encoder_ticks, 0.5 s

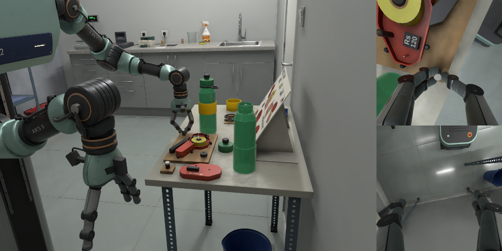R joints 27 0 88 0 -115 -90, 544 -237 164, 0 0 -100, 0 100 0, 126, tips 0 -75 146, 12 74 147, -12 74 147. L joints -10 50 88 50 -79 23, 372 514 39, 0 0 -100, -91 -42 0, 6, tips 0 12 146, 12 -9 146, -12 -12 146. Torso joints 835. Base. Camera 884 -638 536, -36 86 -36, 93 37 -5
2358,2048,3045,2047,741,1024,126,0,-75,146,12,74,147,-12,74,147,1936,2612,3049,2614,1154,2311,6,0,12,146,12,-9,146,-12,-12,146,835,0,0,2048

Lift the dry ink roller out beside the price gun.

2358,2048,3045,2047,741,1024,126,0,-75,146,12,74,147,-12,74,147,1936,2612,3049,2614,1154,2310,21,0,21,146,12,-20,146,-12,-21,147,835,0,0,2048
